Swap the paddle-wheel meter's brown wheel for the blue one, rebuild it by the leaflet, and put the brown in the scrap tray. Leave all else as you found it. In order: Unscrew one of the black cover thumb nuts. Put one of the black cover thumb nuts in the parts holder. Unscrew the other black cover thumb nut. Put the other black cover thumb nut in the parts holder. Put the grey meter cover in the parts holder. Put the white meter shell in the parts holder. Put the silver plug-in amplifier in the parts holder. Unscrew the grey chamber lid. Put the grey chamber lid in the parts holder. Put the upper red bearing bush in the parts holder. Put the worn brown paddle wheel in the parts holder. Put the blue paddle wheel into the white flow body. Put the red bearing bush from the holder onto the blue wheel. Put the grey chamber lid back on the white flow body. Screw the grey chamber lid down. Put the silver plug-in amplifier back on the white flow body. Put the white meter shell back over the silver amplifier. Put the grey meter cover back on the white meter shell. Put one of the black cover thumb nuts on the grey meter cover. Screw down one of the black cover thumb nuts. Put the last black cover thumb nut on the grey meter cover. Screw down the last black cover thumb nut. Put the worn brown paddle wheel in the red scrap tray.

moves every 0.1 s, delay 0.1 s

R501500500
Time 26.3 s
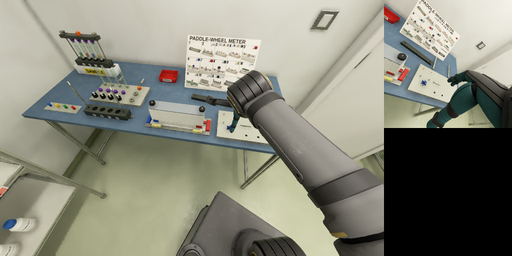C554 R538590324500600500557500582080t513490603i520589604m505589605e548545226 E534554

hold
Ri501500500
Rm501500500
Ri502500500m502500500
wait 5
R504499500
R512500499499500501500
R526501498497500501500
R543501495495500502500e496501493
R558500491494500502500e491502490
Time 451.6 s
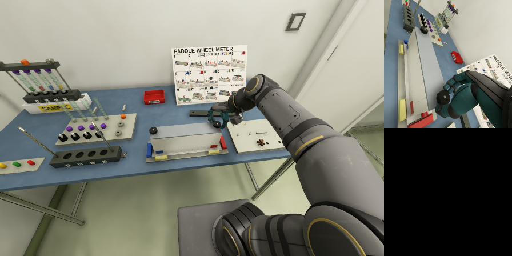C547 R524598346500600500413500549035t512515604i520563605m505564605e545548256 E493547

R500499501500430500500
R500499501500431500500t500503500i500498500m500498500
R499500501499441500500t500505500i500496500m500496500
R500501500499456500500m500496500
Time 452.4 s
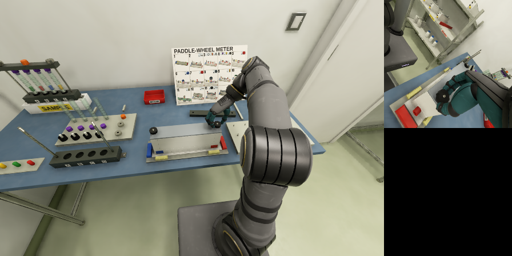C547 R524598346500600500402500481027t512518604i520558605m505557605e533549278 E493547

R501499500500566500500m500496500
R501499500500569500500t501503500i500499500m500499500
R501499501501569500500t501510498i500494499m500496498
R501499501501570500500t502517496i499491498m500493497
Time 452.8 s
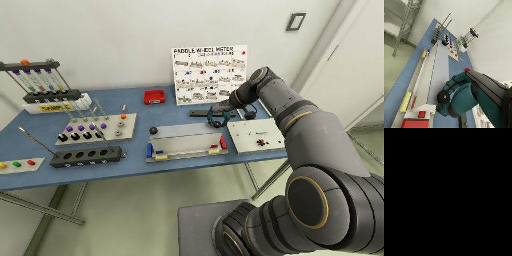C547 R524598346501600499417501556025t512519604i520557605m505557605e546548257 E493547

R500499500501570500500t502518495i499491498m500491496
R500498500501570500500t502518495i499491498m499490496
R500498501501569500500
R500499501501570499500
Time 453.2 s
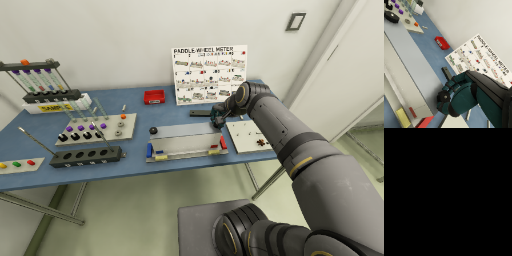C547 R524598346500600499484501599023t512521604i520556605m505557605e540551243 E493547

R500499501501570499500
R500499501500570499500
R500499501500570499500
R500499501500570499500
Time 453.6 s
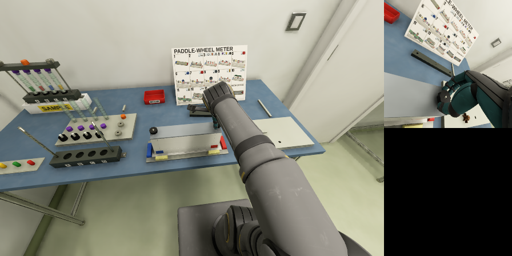C547 R524598346499600499561501579022t511521604i521556605m504557605e528550248 E493547

R500499501500570499500
R500499501501568499500
R500499501500558499500
R500499501500545499500t505516495i498491497
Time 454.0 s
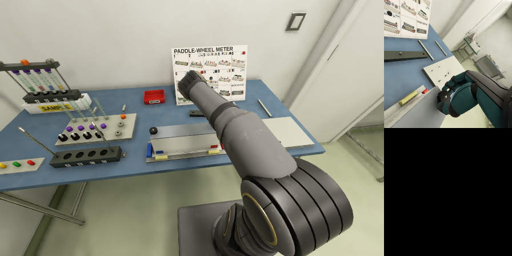C547 R524598346500600500599500512022t511521604i521556605m504557605e530547269 E493547

R500499501499528500500
hold
hold
hold
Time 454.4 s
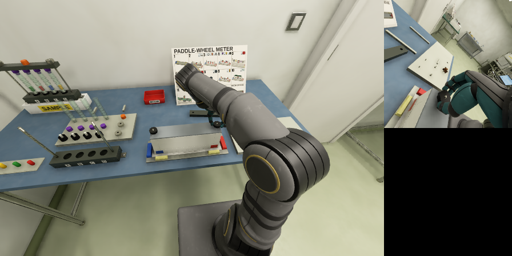C547 R524598346500600500599500488022t512522604i520556605m504557605e533548277 E493547

R500498500500500500500
hold
hold
R500499501
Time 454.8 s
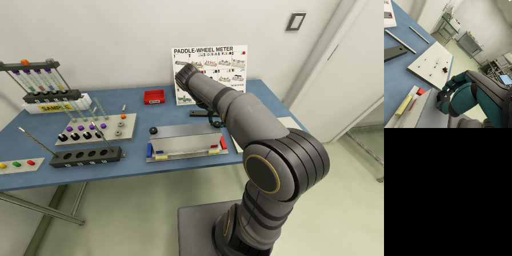C547 R524598346500600500599500488022t513522604i520556605m504557605e533548277 E493547

R500499501500494500500t501508499i499495499m500495499
R500499501500483500500t499500500i500499500m500499500
R500499501500467500500t500499500i500501500m500501500
R500499500499450501500t500499500i500502500m500502500
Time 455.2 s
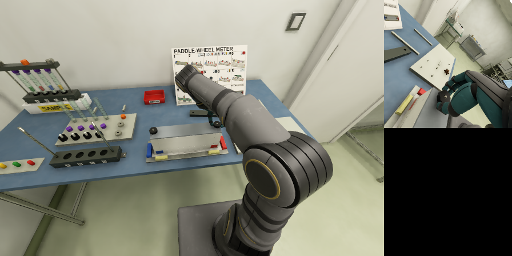C547 R524598346500600500599500511026t513520604i521558605m504558606e531548272 E493547

R500499500499439500500t500498500i500502500
R500499500500433500500t500497500i500502500m500502500
R501499500501431500500t500496500i500504500m501505500
R501499501501430501500i500504500m501505499
